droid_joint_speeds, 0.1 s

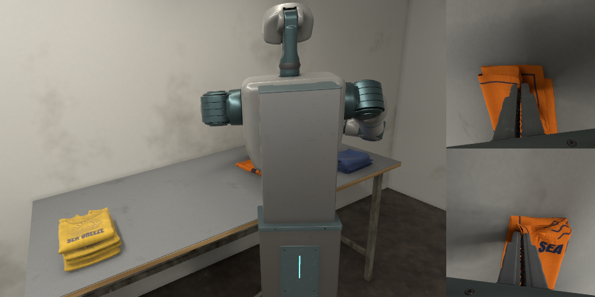R joints 57 26 -71 98 85 -76 29, 525 15 28, -22 46 -86, -51 69 50, 3. L joints 79 8 -100 57 91 -104 -92, 630 128 30, -38 34 -86, 51 -70 -50, 4. Torso joints 722. Base. Camera -946 118 665, 93 10 -34, 8 -99 -8

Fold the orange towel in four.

[-0.03, 0.06, 0.00, 0.13, -0.02, 0.01, 0.06, 0.96, 0.00, 0.01, 0.01, 0.10, 0.01, -0.01, 0.09, 1.00, 0.000, 0.000, 0.000, 0.00]
